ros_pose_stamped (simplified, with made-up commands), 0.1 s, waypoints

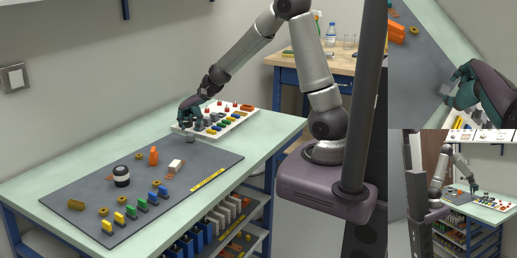R 553 18 68, 0 0 -100, 96 28 0, 22, tips 15 21 125, 15 73 125, 6 43 74, -10 40 66, -21 39 60. Base. Camera -256 1037 654, 56 -72 -41, -80 -60 -4
pose: {position: {x: 0.5528, y: 0.0185, z: 0.0684}, orientation: {x: 0.600, y: 0.800, z: 0.000, w: 0.000}}
gripper: {position: 0.0215}
thumb: {thumb_x: 0.0146, thumb_y: 0.0214, thumb_z: 0.1245}
index: {index_x: 0.0153, index_y: 0.0726, index_z: 0.1254}
middle: {middle_x: 0.0061, middle_y: 0.0432, middle_z: 0.0740}
ring: {ring_x: -0.0098, ring_y: 0.0401, ring_z: 0.0658}
little: {little_x: -0.0212, little_y: 0.0390, little_z: 0.0596}
base: {forward: 0.0000, left: 0.0000, turn_left: 0.000}

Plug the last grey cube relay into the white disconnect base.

pose: {position: {x: 0.5528, y: 0.0181, z: 0.0667}, orientation: {x: 0.600, y: 0.800, z: 0.000, w: 0.000}}
gripper: {position: 0.0211}
thumb: {thumb_x: 0.0147, thumb_y: 0.0209, thumb_z: 0.1243}
index: {index_x: 0.0152, index_y: 0.0725, index_z: 0.1253}
middle: {middle_x: 0.0061, middle_y: 0.0432, middle_z: 0.0742}
ring: {ring_x: -0.0099, ring_y: 0.0402, ring_z: 0.0654}
little: {little_x: -0.0209, little_y: 0.0389, little_z: 0.0596}
base: {forward: 0.0005, left: 0.0000, turn_left: 0.001}
